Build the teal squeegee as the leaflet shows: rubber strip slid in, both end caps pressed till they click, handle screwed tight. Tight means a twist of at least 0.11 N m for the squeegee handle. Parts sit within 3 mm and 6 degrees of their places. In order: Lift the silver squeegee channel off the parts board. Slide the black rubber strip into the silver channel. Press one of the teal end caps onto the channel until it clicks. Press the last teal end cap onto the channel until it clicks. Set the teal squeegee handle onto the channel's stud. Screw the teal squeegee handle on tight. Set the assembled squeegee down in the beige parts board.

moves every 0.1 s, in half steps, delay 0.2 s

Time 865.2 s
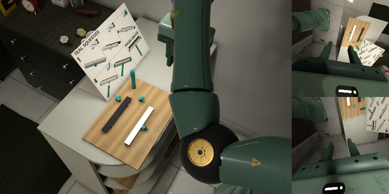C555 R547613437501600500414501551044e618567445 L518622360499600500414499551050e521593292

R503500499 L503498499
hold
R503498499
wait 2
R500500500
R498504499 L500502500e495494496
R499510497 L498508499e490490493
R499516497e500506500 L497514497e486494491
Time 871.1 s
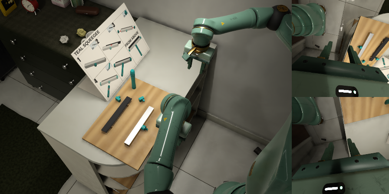C555 R546713436501600500414501551044e618659452 L518721359499600500414499551050e504667288

hold
hold
R500506500e499506502 L500506500e497496501
R500522500e499518504 L500522500e493498502
R500540500e498534508 L500540500e491510503
R498548499e498542508 L498548499e488520505
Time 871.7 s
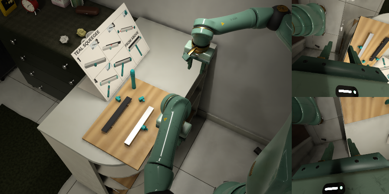C555 R546714436501600500414501551044e617660452 L518722359499600500414499551050e504666288

R500548500e497544510 L500548500e488524505
R503538499e499540510 L503538499e488520505
R503522499e500526506 L503520499e492506504
R503506499 Le497494501
R501496498
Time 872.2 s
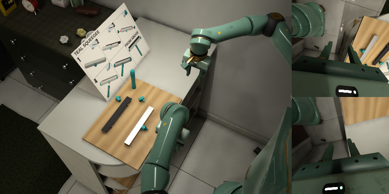C555 R546726437501600500414501551044e617671455 L518734359499600500414499551050e501671289

hold
hold
hold
hold
B502501500
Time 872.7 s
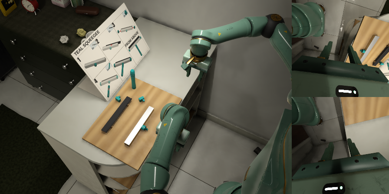C555 R546726436501600500414501551044e617671455 L518734359499600500414499551050e501670289

B505501500
B509502500
B511502500
B514503500
B516504501
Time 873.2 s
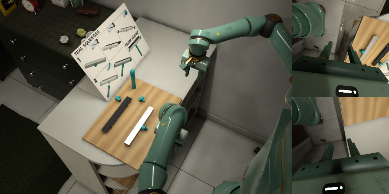C555 R544726437501600500414501551044e615671455 L516734360499600500414499551050e499670290

B518505501
B520505500
B523505500
B524505500
B524505501
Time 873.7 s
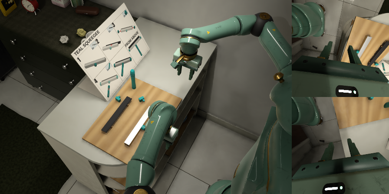C555 R534726439501600500414501551044e604671459 L506734362499600500414499551050e488670293

B525506501
B526506500
B525506500
B525506501
B524506501
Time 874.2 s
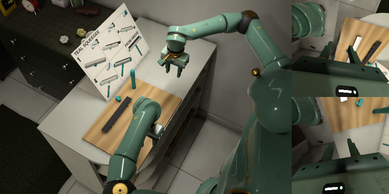C555 R523726443501600500414501550044e593671462 L494734366499600500414499550050e477670296

B523505500
B521505500
B519504500
B517504500
B515504500
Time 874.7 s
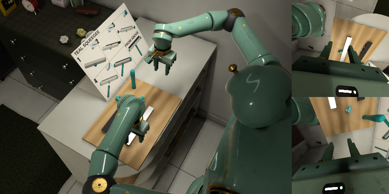C555 R509726447501600500414501550044e579671466 L481734369499600500414499550050e463670299

B513503500
B510502501
B507501501
hold
hold
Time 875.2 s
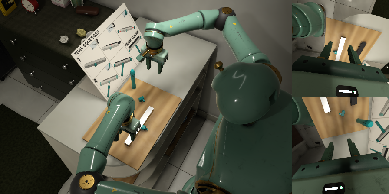C555 R502726448501600500414501550044e572671467 L474734371499600500414499550050e457670301

hold
hold
hold
R488502498 L504510508
R473504494 L511522518
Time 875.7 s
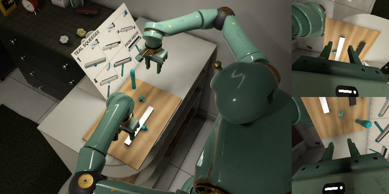C555 R502726448501600500414501550044e572671467 L474734371499600500414499550050e457670301

R444512485 L515542538
R422518476 L521560555
R406524473 L524570564
R401526475 L524570564
R411526483501502503500 L519562548
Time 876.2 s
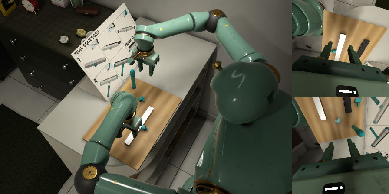C555 R491729446501600499414502550044e562672464 L477742379499600500413499550050e459676309

R430524491 L511554526
R454516494 L503534509
R471510493 L501518504
R486502498 L501506503502502501500
R496500499
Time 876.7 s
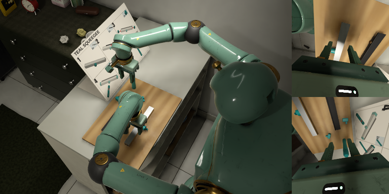C555 R470735442501600500414501551044e542676452 L480758389499600500413499550050e464687320

hold
hold
hold
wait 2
L501506498
L499512497
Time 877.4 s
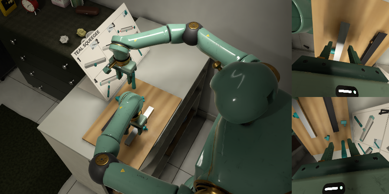C555 R469735441501600500414501551044e541676451 L480758389499600500414499551050e464687320

L499520497
L499522497
L501520498
L501514498
L500506500
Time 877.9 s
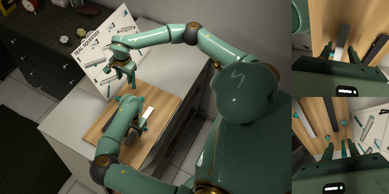C555 R469735441501600500414501551044e541676451 L480763389499600500414499551050e465690320

hold
L502500501
L503500499500500500460
L503498499500498500460
L501498498500500500471
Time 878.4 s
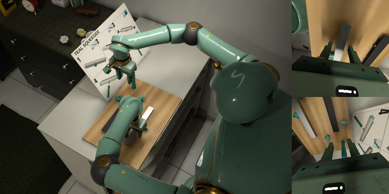C555 R469735441501600500414501551044e541676452 L480764389499600500414499551044e465691320

L500498500500500500500
hold
hold
R497504491 L503486499
R491514476 L504472495
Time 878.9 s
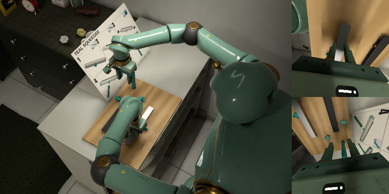C555 R469735441501600500414501551044e541676451 L480764389499600500414499550025e465691320

R481526452 L514460483
R474538429 L528460471
R465544412 L540466458
R459546402 L545476449
R457544401500500500500 L539480456
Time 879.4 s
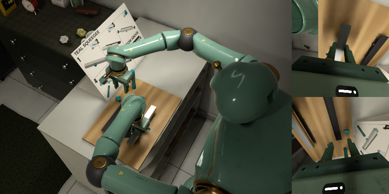C555 R463743428501600500414501551044e534681444 L485756383499600501414498550025e462685316

R462544407 L527482467
R468542427 L514488483
R476542449
R486536472 L502498501
R495526490
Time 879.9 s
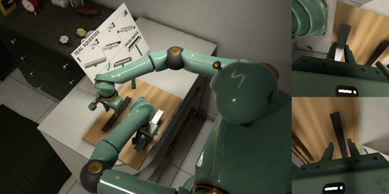C555 R454755407502600500414502551044e523688427 L491753376499600500414499550025e460681313

R501512498
hold
hold
hold
hold
hold
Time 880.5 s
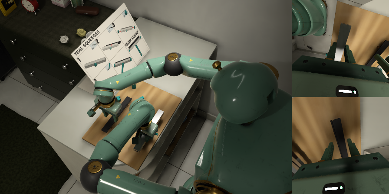C555 R453759405501600500414501551044e522690424 L491753377499600500414499550025e460681313

hold
R500508500
R498518499
R499526497
R500528500
R500524500
R500514500
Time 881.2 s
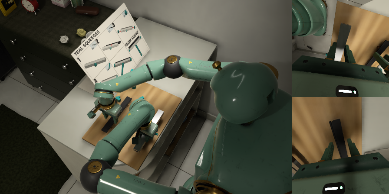C555 R453764405501600500414501551044e522693422 L491753377499600500414499550025e460681313

R501506498
L501498498
R502500501
R502500501499500502460
R500500500499500502460
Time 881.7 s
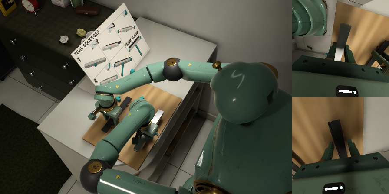C555 R453766405501600500414501551044e522694422 L491753376499600500414499550025e460681312

R501498498500500500468
hold
hold
hold
R504484501
R510472507500502500500
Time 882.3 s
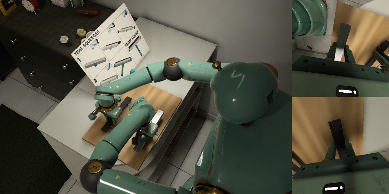C555 R453766405501600500414501551029e522694422 L491753376499600500414499550025e460681312

R533462527500504500500
R559462548500506500500e547484590
R586470567498508499500e571490608
R603480574499510497500e586492606
R615486567499512497500
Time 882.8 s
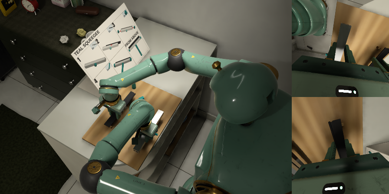C555 R459759410500600500415500553029e527691434 L491753376499600500414499550025e460681312

R623492555499512497500
R627494542499510497500
R631496530501510498500
R628496519501510498500
R620496510499510496500
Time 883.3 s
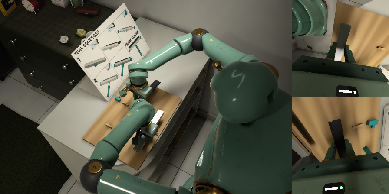C555 R488756426499600499421500561029e553689459 L491753376499600500414499550025e460681312

R602498502499508496500
R578500493499506497500
R547500485
R522500484501502498500
R505500489
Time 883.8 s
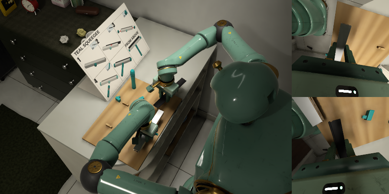C555 R516755428500600499426501567029e577688468 L491753376499600500414499550025e460681312

hold
hold
hold
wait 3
R499500496
R498502493499498502500
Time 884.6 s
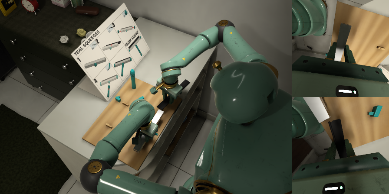C555 R519755426501600499426501567029e577688468 L491753376499600500414499550025e460681312

R496502492
R496500492
R498498493
R497498495
R490498497500488500500
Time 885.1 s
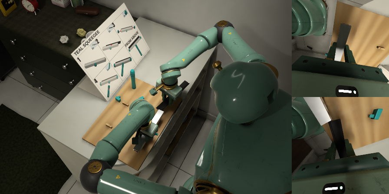C555 R518756425500600499426501567029e576688468 L491753376499600500414499550025e460681312

R485498500500478500500
R481498500500472500500
R484500499500474500500
R490500499500484500500
R496500499500494500500
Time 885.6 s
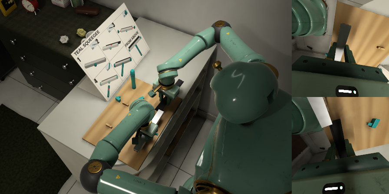C555 R514756424500600499415501552029e572688467 L491753376499600500414499550025e460681312

R500498500
hold
hold
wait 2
R496500492
R490500484
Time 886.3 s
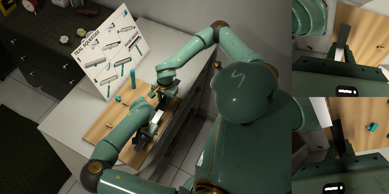C555 R514755424501600499413501550029e572687467 L491753376499600500414499550025e460681312

R487500475
R485500468
R485500468
R486500471
R491500481
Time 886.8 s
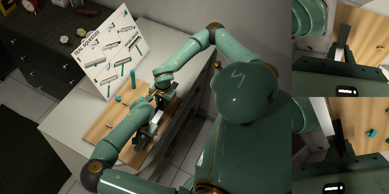C555 R510756418501600499413501550029e565689464 L491753376499600500414499550025e460681313

R495500490500500500515
hold
hold
hold
R502498501
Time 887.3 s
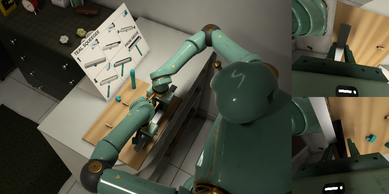C555 R508756415501600499414501550044e563689463 L491753376499600500414499550025e460681313

R512498516
R523500534
R539502558
R550504576
R554504590
R554504594
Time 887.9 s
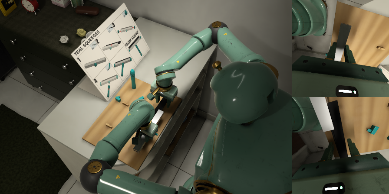C555 R514756424501600499414501550044e570688466 L491753376499600500414499550025e460681313

R556502597
R553500592
R538500575
R518502550
R496502528
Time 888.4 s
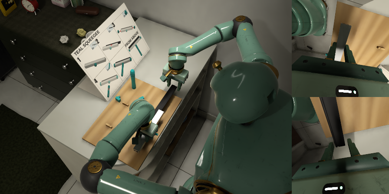C555 R528757449500600499414501550044e594684470 L491753376499600500414499550025e460681312

R482498511
R479496493
R479496473
R472496449
R461496431
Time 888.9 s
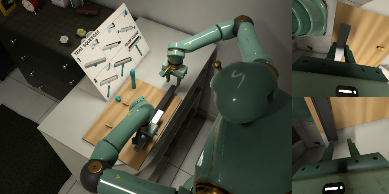C555 R525757452501600499413501550044e594684470 L491753376499600500414499550025e460681313

R453498416
R448500411
R446500410
R448500417
R457498428 L502498501503500499500
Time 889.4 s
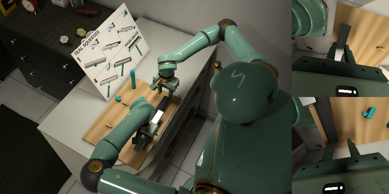C555 R514757433501600499413501550044e579687468 L491753376498600499414499550025e461681313

R468498442
R478498457
R484498470
R493498481499500502500
R499498491
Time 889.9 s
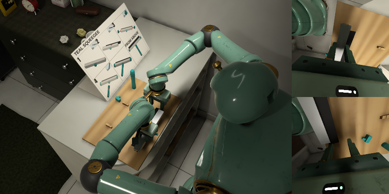C555 R505757418501600499414501550044e562690463 L491753377499600500414499550025e460681313

R501498496
hold
hold
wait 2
R505490510500488500505
R507484523500474500500
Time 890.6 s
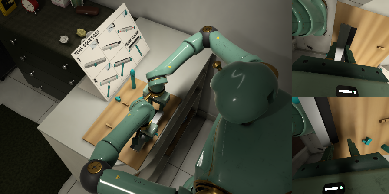C555 R504757416500600499414501550043e560690462 L491753376499600500414499551025e460681312

R493478544500454500500
R471478558500436500500
R440490565500424500500
R420506563500422500500
R424518550502422501500
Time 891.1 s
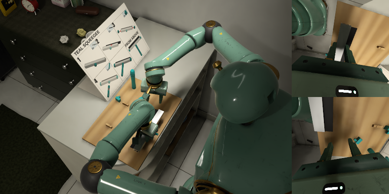C555 R501752426500600499401501514048e562685464 L491753377499600501414499550025e460681312

R443524537502426501503
R468524522502442501500
R489522507502464501496
R500514500502482501500
hold
